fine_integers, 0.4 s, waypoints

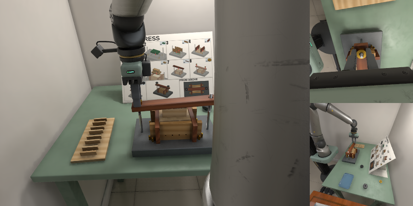R 421 141 912, 0 0 -100, 100 0 0, 21. Base. Camera -23 82 1156, 87 2 -50, -1 -100 -6
42100,14131,91159,-22229,-22170,-34,2127,0,0,0

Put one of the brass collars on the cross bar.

42025,14080,91111,-22170,-22258,-5,4427,-1,-1,0
